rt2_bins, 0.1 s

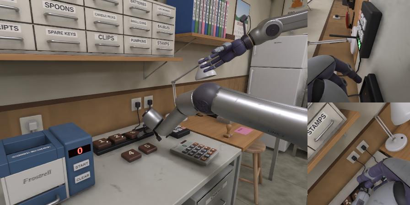R 546 50 448, 38 86 -35, 75 -50 -42, 106, tips 16 -12 136, 28 115 137, 5 116 138, -18 116 134. L 820 173 54, 74 6 -67, -20 97 -14, 59, tips 17 4 137, 28 -106 138, 6 -36 99, -11 -31 88. Camera 98 752 442, 73 -64 -24, -66 -75 2

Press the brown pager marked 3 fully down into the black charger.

0 128 128 128 128 128 128 0 128 128 128 128 128 128 128 128 128 128 128 128 131 128 128 128 128 128 113 128 128 128 128 128 128 128 128 128 128 128 128
